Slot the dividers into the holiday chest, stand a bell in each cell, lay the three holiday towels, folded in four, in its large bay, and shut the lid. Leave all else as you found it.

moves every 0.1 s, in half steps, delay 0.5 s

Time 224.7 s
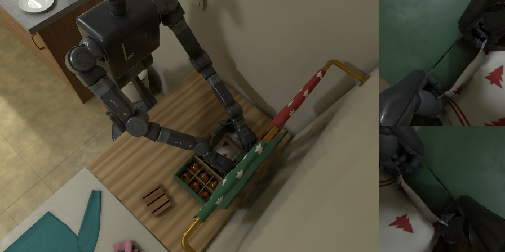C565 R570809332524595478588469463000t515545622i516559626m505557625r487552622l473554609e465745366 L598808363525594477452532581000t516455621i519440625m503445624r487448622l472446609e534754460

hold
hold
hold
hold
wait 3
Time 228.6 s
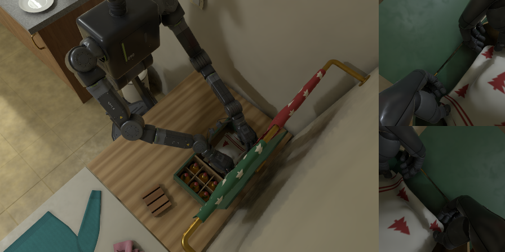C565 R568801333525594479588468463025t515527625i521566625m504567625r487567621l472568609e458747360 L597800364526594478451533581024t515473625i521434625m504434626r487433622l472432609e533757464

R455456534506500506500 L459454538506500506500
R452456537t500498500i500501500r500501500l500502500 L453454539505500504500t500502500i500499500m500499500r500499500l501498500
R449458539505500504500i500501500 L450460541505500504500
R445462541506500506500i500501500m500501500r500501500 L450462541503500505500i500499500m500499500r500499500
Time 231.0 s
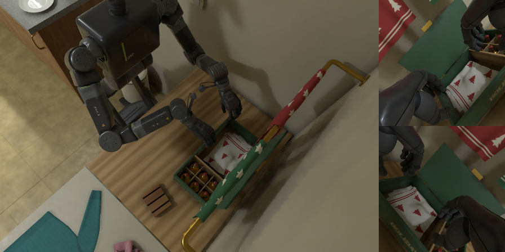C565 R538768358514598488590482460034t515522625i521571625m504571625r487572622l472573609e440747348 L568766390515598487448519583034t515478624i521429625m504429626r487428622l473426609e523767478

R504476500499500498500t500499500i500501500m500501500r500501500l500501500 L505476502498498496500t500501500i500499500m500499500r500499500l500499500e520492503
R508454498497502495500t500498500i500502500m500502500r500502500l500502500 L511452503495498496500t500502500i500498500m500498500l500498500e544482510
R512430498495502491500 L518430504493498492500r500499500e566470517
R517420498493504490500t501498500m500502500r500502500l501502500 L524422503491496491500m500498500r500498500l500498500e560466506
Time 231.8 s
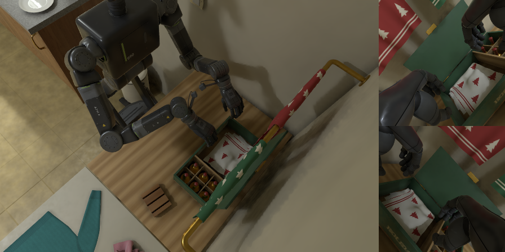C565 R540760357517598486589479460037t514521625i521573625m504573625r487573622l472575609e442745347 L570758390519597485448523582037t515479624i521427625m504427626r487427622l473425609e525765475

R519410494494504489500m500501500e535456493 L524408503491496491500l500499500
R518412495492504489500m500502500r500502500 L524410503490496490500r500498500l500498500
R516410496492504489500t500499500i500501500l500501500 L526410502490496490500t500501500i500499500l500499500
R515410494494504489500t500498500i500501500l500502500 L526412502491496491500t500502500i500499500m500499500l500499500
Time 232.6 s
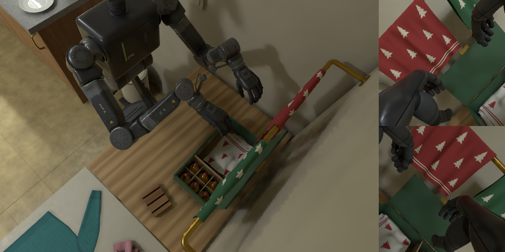C565 R549723355531592474582461458043t515518625i521576625m504576625r487577622l473578609e457730345 L582721390532591473447540575043t515482624i521424625m504424626r487423622l472421609e541751466

R506446499 L512444505
R500478500
L497496499
hold
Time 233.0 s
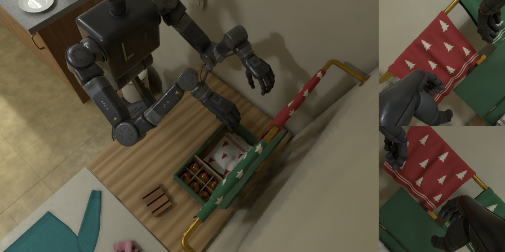C565 R554705353536588470578454458046t515517625i521577625m504577625r487577622l473580609e464720346 L589703391537588469447547571045t515483624i521423625m504423626r487422622l472420609e548740461

hold
R501462497498502496500t500499500i500501500r500501500l500501500 L505464504496496497500t500501500i500499500m500499500r500499500l500499500
R505426493498504492500m500501500 L514430508494494497500
R510406493498504492500t500499500 L517410511494496497500t500501500
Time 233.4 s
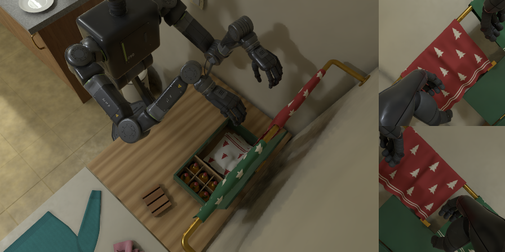C565 R555698352537587469577452457046t515516625i521577625m504577625r487578622l473580609e466715346 L591696391538587468447549570046t515483624i521423625m504423626r487422622l472420609e550736459

R512410493497504495500t500499500i500501500m500501500r500501500l500501500 L518410508495496498500t500501500i500499500m500499500r500499500l500499500
R516412496497504495500t500499500m500501500 L523412505494496497500t500501500
R519416494499504494500t500499500i500501500r500501500l500501500 L527416504t500501500i500499500m500499500r500499500l500499500
R527422492 L534422500496498497500
R537428489498502496500 L540426494496498497500
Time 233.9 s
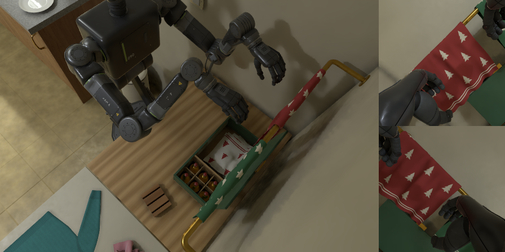C565 R556688351539586467574449456047t515516625i521578625m504578625r487578622l472581609e470708347 L593687392540585466446551567047t515484624i521422625m504422626r487422622l472419609e554728456

R546438484e517440527 L550436487496498497500
R551446481498500496500e511434524 L557446483
R552460479e504434520 L556462481
R549472478e503436521 L550474482
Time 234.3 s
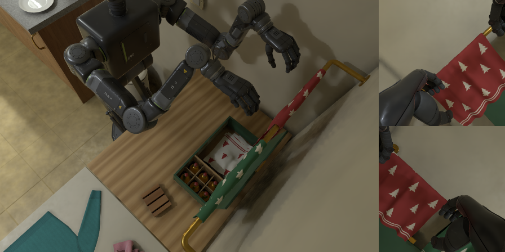C565 R561671350541584465572447455049t515515625i521579625m504579625r487579622l472581609e475695351 L599669393541584464446554564049t515485624i521421625m504421626r487421622l472419609e558713453

R537490480e501456515 L536492483
R523504483e498478505 L521508484
R509508488e497494499 L508508489
R499502494e499500498 L500502496
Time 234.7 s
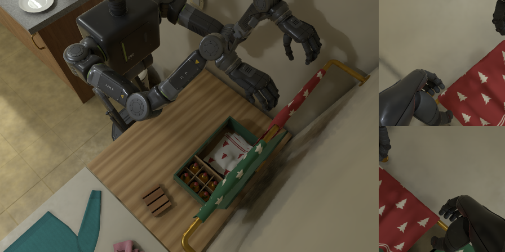C565 R571659346542584464571446455049t515515625i521579625m504579625r487579622l472582609e478681356 L611657390542583463445555563049t515485624i521421625m504421626r487421622l472418609e559700451

Re499500498
hold
hold
hold
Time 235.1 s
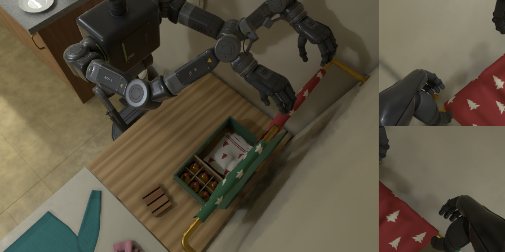C565 R579658343542583464571445455049t515515625i521579625m504579625r487579622l472582609e478674358 L618657387542583463445556563049t515485624i521421625m504421626r487421622l472418609e559697451

hold
R495500498
hold
hold
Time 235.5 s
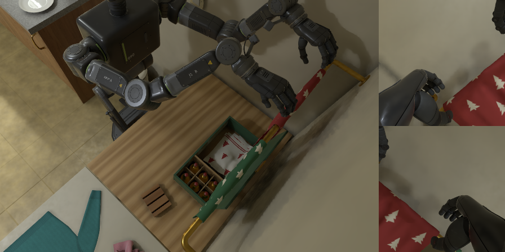C565 R579658342542583464570445455049t515515625i521579625m504579625r487579622l472582609e477674358 L618657386543583463445556562049t515485624i521421625m504421626r487421622l472418609e559698451

hold
hold
R497502499 L499500498
R501506497 L500504496
R502510495e499500498 L502506495
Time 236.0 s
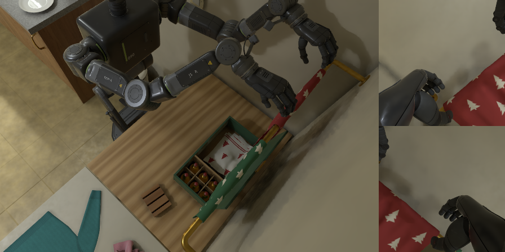C565 R579658342542583464570445455049t515515625i521579625m504579625r487579622l472582609e477675357 L618657386543583463445556562049t515485624i521421625m504421626r487421622l472418609e559698451

R502510495e499498498 L502506495
R500508496e499498498 L503506496
R501508497e503498501 L503506496
R501506497e500498500 L501506497
R501506497 L500506496
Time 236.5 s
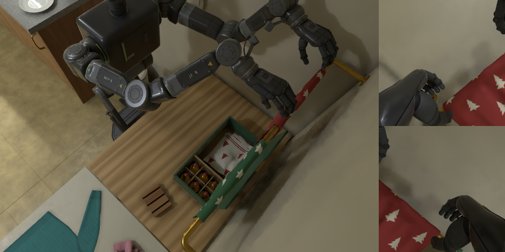C565 R580660342542583464571445455049t515515625i521579625m504579625r487579622l472582609e477675357 L619658386543583463445556562049t515485624i521421625m504421626r487421622l472418609e559698451

R503508496l500499500 L502506495l500501500
R502508495 L502506495
R503508496 L502506495
R500508496 L500506496
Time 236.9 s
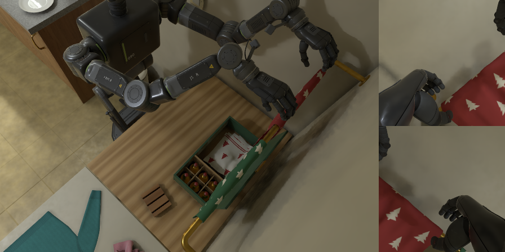C565 R581662341542583464570445455049t515515625i521579625m504579625r487579622l472582609e477675357 L620660385542583463445556562049t515485624i521421625m504421626r487421622l472418609e559699451

R501508497 L501506497
R502508495 L503506496
R503508496t500503500i500498500m500499500r500499500e501498502 L503506496t500499500i500501500m500501499r500501500
R502508495t501508499i500496500m500498500 L502506495
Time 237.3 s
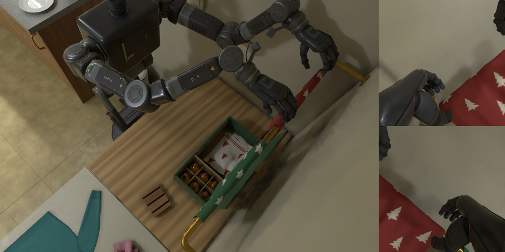C565 R582664340542583464570445455049t515515625i521579625m504579625r487579622l472581609e477676357 L621662384542583463445556562049t515485624i521421625m504421626r487421622l472419609e558700450

R500506496t500504500i500498500m500499500 L502506495
R499508494t500498500i500501500 L502508495
R500508496t500496500i500502500 L502506495
R502508495i500501500l500499500 L500506496r500501500l500501500
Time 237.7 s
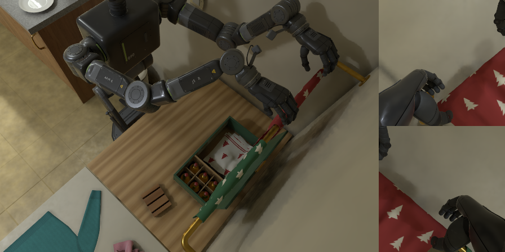C565 R584666339542583464571445455049t515515625i521579625m504579625r487579622l472581609e477676357 L623664383543583463445556562049t515485624i521421625m504421626r487421622l472419609e558701450

R503506496 L500506496t500499500i500501500m500501500
R501506497e505496504 L500508496
R499502498e502494504
R496498497e501494502
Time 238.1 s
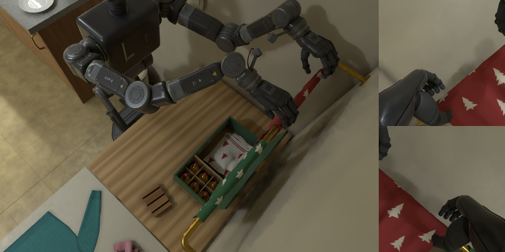C565 R584668338542583464570445455046t515517624i521577625m504578625r487579622l472581609e477677356 L624666382543583463445556562048t515485624i521422625m504422625r487421622l472419609e558702450

R495496498502500499500
hold
hold
hold
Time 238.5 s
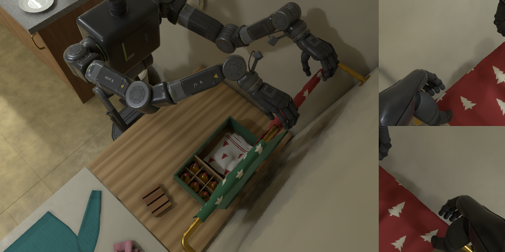C565 R586670337542583464571445455047t515516624i521578625m504578625r487579622l472580609e478677357 L625668381542583463445556562046t515484624i521423625m504423625r487422622l472420609e558703450

Rt500502500i500498500m500498500r500498500l500497500 Lt500498500i500502500m500501500r500503500l500502500
Rt500505500i500495500m500495500r500495500l500495500 Lt500495500i500505500m500504500r500505500l500505500
Rl500495500 Li500505500r500505500
Rt500504500i500495500m500495500r500495500l500496500 Lt500495500i500505500m500504501r500505500l500505500
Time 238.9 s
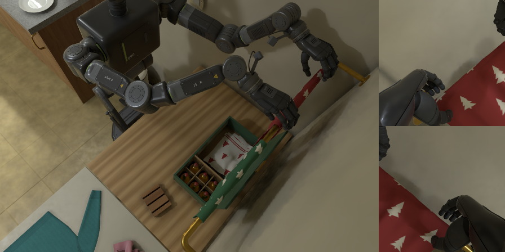C565 R586670337542583464570445455047t515516624i521578625m504578625r487579622l472580609e477676357 L624667381543583463445556562046t515484624i521423625m504423625r487422622l472420609e558703450

R496498500t499500500i500499500m500499500r500496500 Lt500499500i500501500m500500501
Rt500504500i500498500m500499500 Lt500494499i500503500m500501500
Rt500501500m500499500 Lt500499500i500501500
Rm500499500 Lt500496499i500503499m500503499
Rt500505499i500496499m500497499r500495500l500494500 Lt500500501i500502500m500502500r500502500l500502500
Rt500504500i500496500m500496500l500495500 Lt500496500i500504500m500505500r500505500l500505500
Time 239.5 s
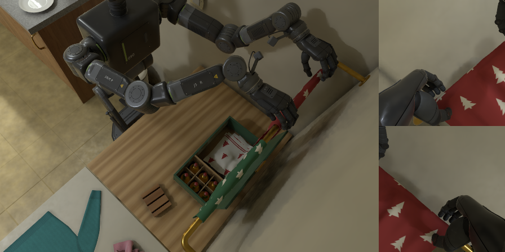C565 R586670337542583464570445455036t515521624i521572625m504572625r487573622l472574609e477676357 L624667381543583463445556562036t515479624i521428625m504427625r487428622l472426609e558703450

Ri500496500m500495500r500495500l500495500 Lr500505500
Rt500503501i500497501r500495500l500495500 Lt500495500i500504500m500505500r500506500l501506500
Rt500503500i500496500m500495500r500495500l500495500 Lt500496500i500505500m500505500r500506500l501506500
Rt500504500i500495500m500495500r500495500l501495500 Lt500496500i500505500m500505500r500506500l500506500
Rt500505500i500494500r500495500l501495500 Lt500496500i500506500m500505500r500506500l500505500
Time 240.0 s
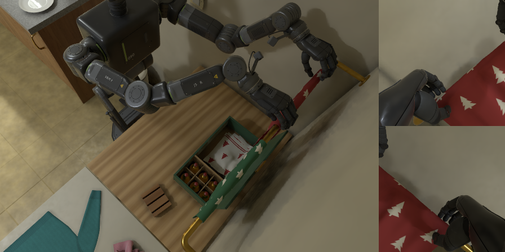C565 R586670337542583464570445455028t515525624i521568625m504569625r487567622l472569609e477677357 L625667381543583463445556562029t515475625i521432625m504430625r487431622l472429609e558703450

Ri500493500m500495500r500494500l500495500 Lt500496500i500507499m500505500r500506500l500505500
Rt500504500i500492499m500494500r501494500l500495500 Lt500496500i500508499m500506500r500506499l500506500
Rt500506500i500496499r501493499l500495500 Lt500495500i500504499m500507499r501507499l500506500
Rt500507499r501497499l500495500 Lt500493500i500503499m501508499r501508499l500506500
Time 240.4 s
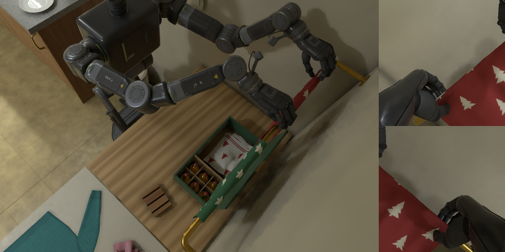C565 R586670337542583464570445455021t515529624i521566626m504564625r487562622l472564609e477676357 L625667381543583463446556562020t515470624i521434626m504436625r487439622l473436609e558703450

Rt500506498i499492498m500496498r500496498l500497500 Lt500495498i500506498m501504498r501503499l500501500
Rt500511497i499489498m500494498l500498500 Lt500490497i500509498m501506497r501505498l500501500
Rt501513496i499488497m500494497 Lt501487496i499511498m500507497r501506497
Lr500505498
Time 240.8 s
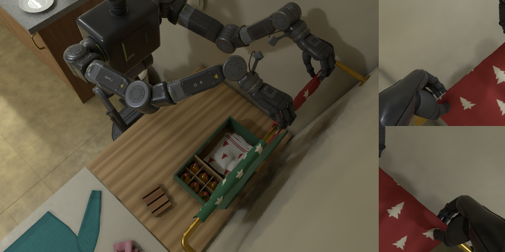C565 R586669337543583464570445455018t515530625i522564627m504562627r487559623l472558609e477676357 L625667381543582463446556562017t515469625i521436627m503438627r487442623l472443609e558702450

hold
Lt500489497i500509497r500503499
Rt500512497
hold
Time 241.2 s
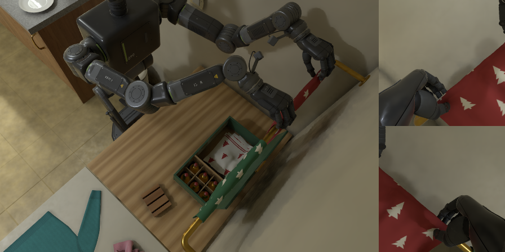C565 R586669337543583464570445455017t515530625i521563627m504562627r487559623l472554609e477676357 L625666381543582463446557562015t515468625i521437626m504438627r487443623l472446610e558702450

hold
hold
hold
hold
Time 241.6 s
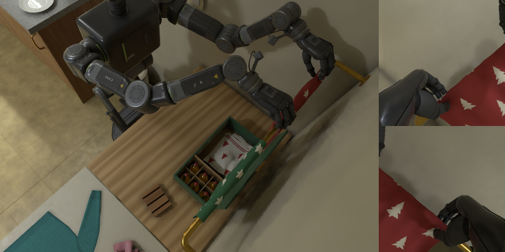C565 R586669337543583464570445455017t516531625i521563627m504562626r487559623l472554609e477676357 L624666381543582463446557562014t515467625i521437627m504439627r487443623l472446609e558702450

hold
hold
hold
hold
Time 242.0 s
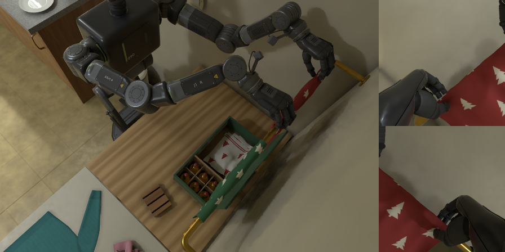C565 R586669337543583464570445455017t516531625i521563627m504562626r487559623l472554609e477676357 L624666381543582463446557562014t515467625i521437626m504439627r487443623l472446609e558702450

hold
hold
hold
hold
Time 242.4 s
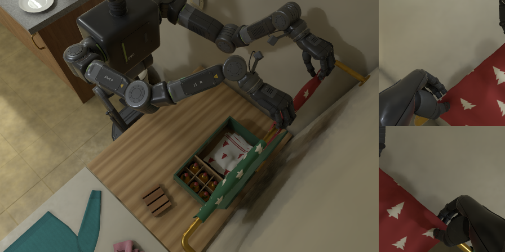C565 R586669337543583464570445455017t516531625i521563627m504562626r487559623l472554609e477676357 L624666381543582463446557562014t515467625i521437626m504439627r487443623l472446609e558702450

hold
R493500504t500513497i499488497m500494498 L496504502
Rt500515496m500493498 L495504503
R491496505i499487496 L495500503
R489494504 L493498504
R489492506i500486496m501492497 L491498505r501503499
R489492506 L491498505
R491496505r501497499 L495500503t501493498i499507498r500502499
R494500501i499490497l500499500 L496500502t501495499
R496500497t500502499i499496498m500498499 L497498499t501494498i500505499m500503499
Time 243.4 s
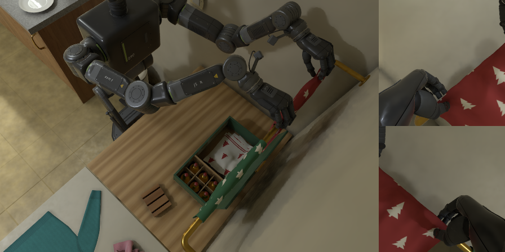C565 R585669337542583464570445455017t515531625i521564627m503562627r487559623l472554609e477676356 L624666381543582463446556562013t515467625i521438626m504440626r487444622l472446609e558702450

R495498498i500496499 L496496500t501493498
R493496499 L492494502i500506498l500501500
R491492500 L492492502m500503499
R492492502t500503499 L493490504t500493497
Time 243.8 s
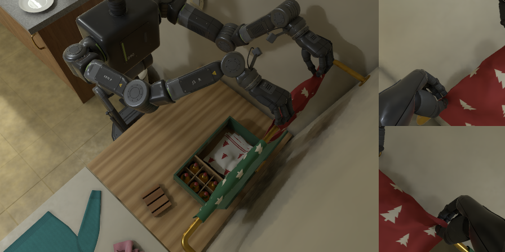C565 R584667339543583464570444455001t515540623i521556625m504558625r487555621l472554609e477675357 L623665382543582463446556562000t515459623i521444625m504443625r487447621l472446609e558702450

R492490502t501505499i499496499m500497500 L493488504
R492490502t501506498i499496498 L493490504
R491490505t501507498i499495498m500497499 L492490502
R492492502t501508498i500494498l500499500 L492490502
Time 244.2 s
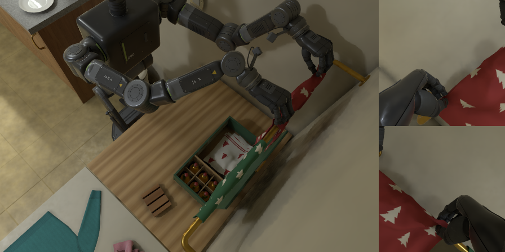C565 R584666339542583464570445455002t515539623i521555625m504557625r488555621l472553609e477675356 L623665383543583463445556562000t516458623i521444625m504445625r487448621l472446610e558701450

R492492502 L494490501
hold
Rm500498500l500499500 L496496500
Rt501508497
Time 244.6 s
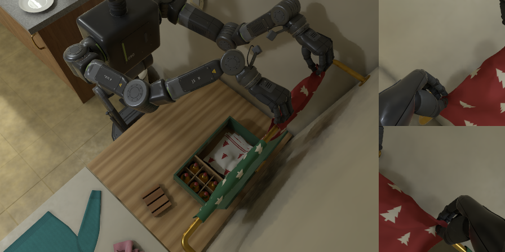C565 R583665339542583464570445455000t515540623i521554625m504555625r488555621l472553609e477674356 L622663383543583463445556562000t516458623i521444625m504446624r487448621l472447609e558701450

Rm500497499
Ri499493498
Rl501499500
hold
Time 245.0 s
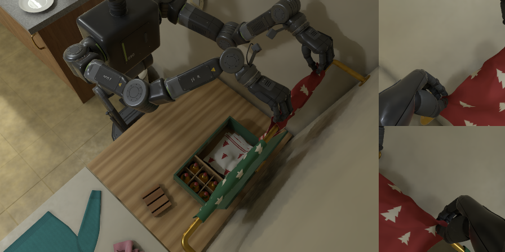C565 R583664340542583464570445455000t515541623i522554625m504555624r488555621l472552609e476674356 L622662383543583463445556562000t516458623i521445625m504446624r487448621l472447609e558700450

Rt501509497 L493498499
hold
hold
L496496500
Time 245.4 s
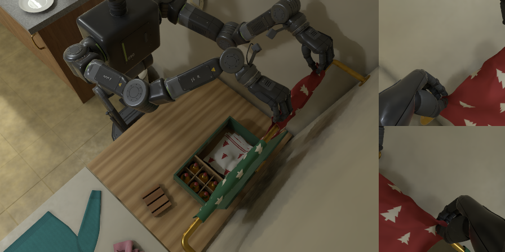C565 R583664340542583464570445455000t515540623i521554626m504554625r488555621l472551609e476674356 L622662383543583463445556562000t516458623i521445625m504446624r487448621l472447609e558700450

hold
hold
hold
hold
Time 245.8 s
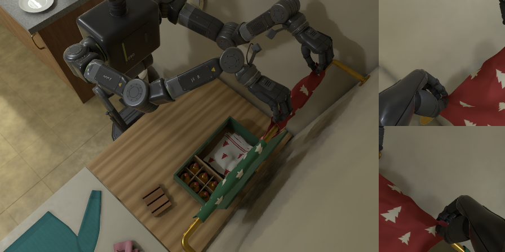C565 R583664340542583464570445455000t515540623i521554626m504554625r488555621l473550609e476674356 L622662383543583463445556562000t516458623i521444625m504446624r487448621l472447609e558700450

hold
hold
hold
hold
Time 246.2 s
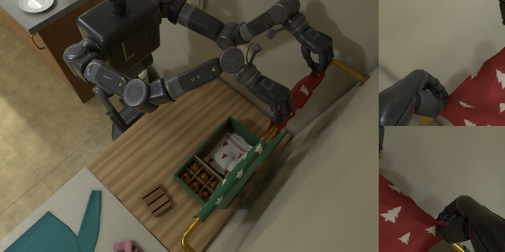C565 R583664340542583464570445455000t515540623i521554626m504554625r488555621l473550609e476674356 L622662383543583463445556562000t516458623i521444625m504446624r487448621l472447609e558700450

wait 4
Rt501512496i499491497m501497499r500499500 Lt501490496i499507497m501502499
R496496500t503523490i499486494m501494497r500498499 L496496500t502480491i499513495m501505498r501502499
R492488502t504531484i498481491m501491496r500497499 L492488502t504472485i499517492m501507496r501503499
R488476507r500497499 L489478506t504472485
R482466510t504530484i497481491l500499500 L484466509m500507497
R479460511 L482462512i496517493
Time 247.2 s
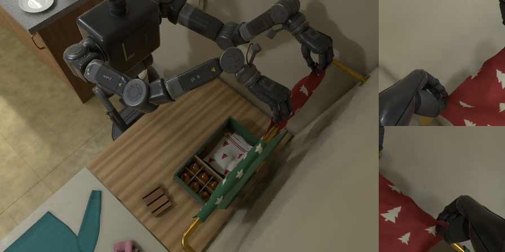C565 R583664340542583464570445455000t515540623i521554626m504554625r488555621l473550609e476674356 L622662383543583463445556562000t516458623i521445625m504446624r487448621l472447609e558700450

R477456512498502501500t505530484m500490495r500499500 L480458513t502473485l501501500
R477456512i498480490 L480456513499502498500
R478458514499500498500 L478456514t503472485i497518492m501505498l500502500
R478460514r500499500 L478458514499500498500i498519492
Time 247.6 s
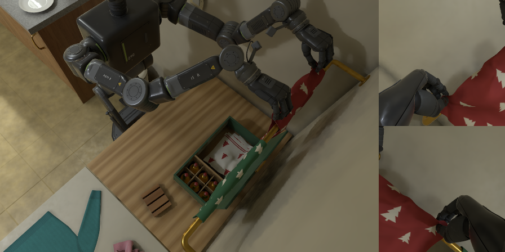C565 R581660341542583465570445455000t515542623i523553626m505554625r488552620l473550609e476672357 L620659384543583463445556562000t518456622i524445625m504448623r488450620l472447609e559698450

R476460515498500496500 L476458515499500498500
R475460516 L476460515499500498500
R475460516497500499500r500499500 L477458517498500496500t503472485m500505497
R476458518496500497500 L477460517
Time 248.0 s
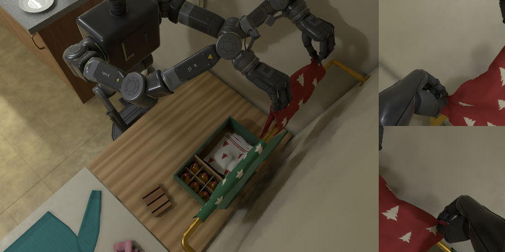C565 R578652344542583464570445455000t514543623i522554626m504554625r488551620l473550609e475667358 L617650387543582462446557563000t516456622i521444625m504449623r488451620l473448610e559692450

R478460519 L478460519498500496500i503521491
R477462517r500499500e490476507 L477460520
R476462518499500498500 L474462519496500497500
R473462517498500496500r500499500 L471462518m501505498
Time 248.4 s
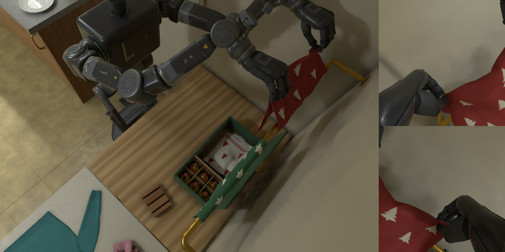C565 R573644347543582462569443456000t514543623i522554626m504554625r488550620l473550609e474663359 L613642391544581462447558562000t517456622i516443626m504449623r488451620l472449610e559688451

R472466520498500496500r501499500 L471466518499500498500
R470468521498500496500r501499500 L470466521498500496500t500473485
R469468522r500499500 L470468521
R468470524499500498500 L469468523
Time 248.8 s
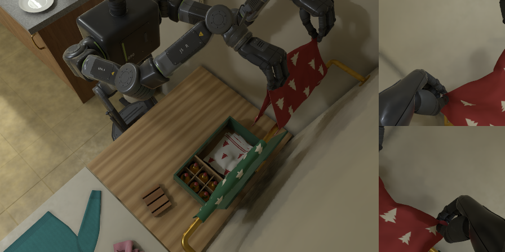C565 R570636351544581461568441457000t514543623i522554626m504554625r488549620l473550609e472659360 L609634395546580460448560561000t520455622i523443626m504451622r488451620l472449610e558683451

R466470525496500497500 L468468524499500498500
R467472523r500499500 L467472523498500496500
R466476521499500498500 L466476521
R466482521 L465482519499500498500
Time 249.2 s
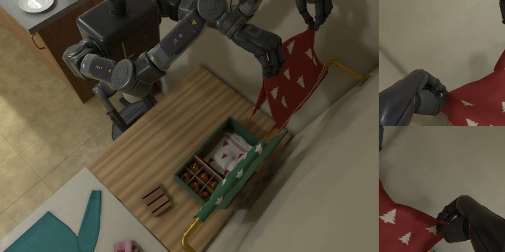C565 R565630355546579460567439457000t514543623i522554626m504554625r488548620l473550609e470656360 L604628399547578459449562560000t520455622i523443626m504451623r488451620l472449610e558680452

R461488521499500498500r500499499 L460488519
R459494520e483494486 L458494518
R457500521 L457500517
R456502519 L455502518
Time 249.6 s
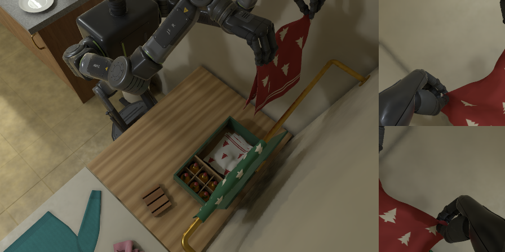C565 R558624360547578459566438458000t514543623i522554626m504554625r488547620l473550609e469653360 L598622404548577458450563559000t520455622i523443626m504452623r488451620l472449610e558677453

R456504519 L456506519
R457504517e480492484 L456506519
R459506517e471482484 L459504517
R464504517e468478488 L464502517
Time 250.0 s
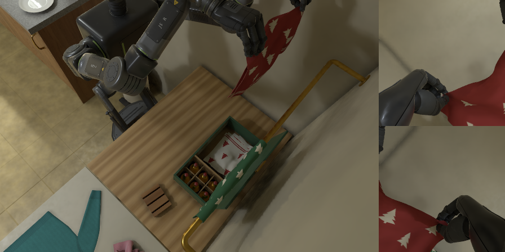C565 R551623365548577458566437459000t514543623i522554626m504554625r488546619l473550609e465652358 L590621408549577458450564559000t520455622i523443626m504452623r488451620l472449610e558677453

R471504514e476484493 L471502514
R480502509e482488496 L479502511500500500500
R489500504
hold
